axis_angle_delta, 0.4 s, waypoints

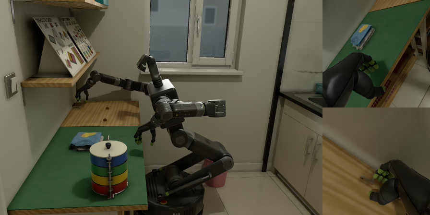R 660 -363 61, 0 1 -100, 100 -7 0, 35, tips 15 22 124, 21 72 125, 4 71 126, -13 71 121, -28 74 109. L 228 434 66, 1 -1 -100, -87 50 -1, 50, tips 15 -15 125, 21 -79 126, 4 -80 125, -13 -79 122, -27 -82 109. Base. Camera 351 1774 700, -14 -94 -31, -99 14 3

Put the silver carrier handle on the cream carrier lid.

right position: 1.4 1.4 -1.3; rotation: -0.67 0.13 0.73 1.1; gripper: 1.1; thumb: 0.2 2.1 -0.4; index: 0.0 -1.1 -0.2; middle: 0.0 -0.7 -0.1; ring: 0.0 -0.3 0.0; little: 0.0 -0.2 0.0
left position: 0.0 0.0 0.0; rotation: -0.78 0.61 -0.09 0.1; gripper: 5.0; thumb: 0.0 0.0 0.0; index: 0.0 0.0 0.0; middle: 0.0 0.0 0.0; ring: 0.0 0.0 0.0; little: 0.0 0.1 0.0
base: 0.0 0.0 0.0
